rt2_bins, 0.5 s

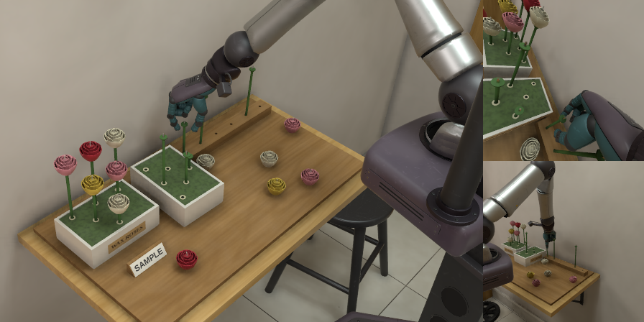R 548 300 901, 0 0 -100, 64 77 0, 13, tips 15 27 124, 15 66 126, 6 44 74, -9 40 66, -21 39 60. Base. Camera -476 985 1848, 58 -49 -65, -59 -80 7

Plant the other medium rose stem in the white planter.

0 126 132 128 128 128 128 250 128 133 128 129 120 128 128 128 128 128 128 128 128 128 128 128 128 128
